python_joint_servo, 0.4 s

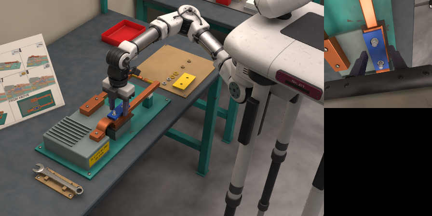R joints 17 106 -87 113 -74 86 -5, 579 298 974, 0 1 -100, -98 -18 0, 50. Torso joints 630. Base. Camera -378 1173 2044, 50 -59 -63, -73 -68 5
arm.servo_j([0.291, 1.845, -1.522, 1.964, -1.297, 1.503, -0.079])
arm.gripper.move(0.050)
torso.move(0.630)
base.move(0.000, 0.000, 0.000)

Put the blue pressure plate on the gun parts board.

arm.servo_j([0.291, 1.845, -1.521, 1.964, -1.297, 1.504, -0.083])
arm.gripper.move(0.010)
